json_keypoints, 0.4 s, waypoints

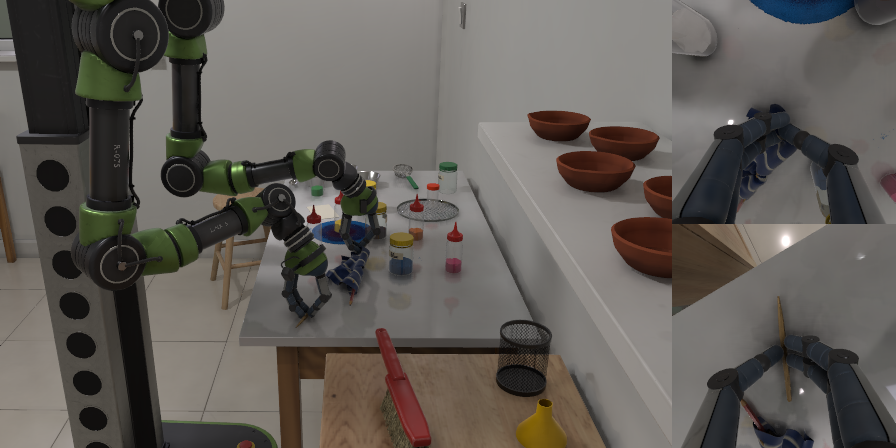R 348 -55 16, 0 0 -100, -95 31 0, 1, tips 0 -9 144, 12 9 146, -12 9 145. L 446 230 38, 0 0 -100, 96 29 0, 0, tips 0 3 141, 12 -2 143, -12 -8 145. Base. Camera 507 -1347 728, -7 93 -37, 100 7 -1
{"right": {"points": [348.4, -54.4, 136.0, 357.8, -57.8, 16.0, 337.8, -51.2, 16.1], "thumb": [0.0, -9.3, 144.5], "index": [11.5, 8.9, 145.8], "middle": [-11.5, 9.1, 145.5]}, "left": {"points": [445.2, 230.0, 158.1, 455.3, 233.2, 38.2, 436.1, 227.4, 38.1], "thumb": [0.0, 3.1, 140.6], "index": [11.5, -2.3, 142.7], "middle": [-11.5, -7.8, 145.1]}, "base": [0.0, 0.0, 0.000]}

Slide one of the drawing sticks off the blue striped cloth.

{"right": {"points": [367.6, -81.7, 134.6, 378.1, -84.5, 14.6, 357.1, -80.3, 14.6], "thumb": [0.0, -9.8, 144.3], "index": [11.5, 8.5, 145.4], "middle": [-11.5, 8.2, 145.2]}, "left": {"points": [445.3, 230.0, 158.0, 455.4, 233.2, 38.1, 436.2, 227.5, 38.0], "thumb": [0.0, -8.7, 134.0], "index": [11.5, 5.7, 138.7], "middle": [-11.5, 6.5, 138.4]}, "base": [0.0, -0.1, 0.000]}
